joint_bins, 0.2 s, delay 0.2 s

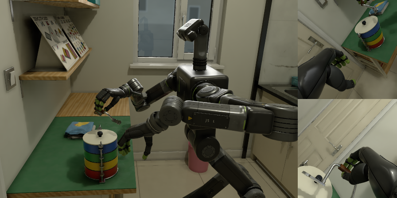R joints 49 25 -50 129 14 -58 33, 464 42 290, 59 40 -70, 48 52 70, 12, tips 15 33 125, 21 61 125, 4 60 126, -12 58 122, -28 57 109. L joints 72 110 -63 129 111 -48 -16, 328 375 255, 9 -6 -99, -85 52 -11, 50, tips 15 -15 125, 21 -79 126, 4 -80 125, -13 -79 122, -27 -82 109. Torso joints 271. Base. Camera 384 1144 700, -11 -94 -31, -99 11 3

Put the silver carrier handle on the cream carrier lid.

115 115 123 127 88 127 133 0 128 128 128 128 128 128 128 128 128 128 128 128 128 128 128 126 108 134 123 112 128 144 133 128 128 128 128 128 128 128 128 128 128 128 128 128 128 128 128 128 128 128
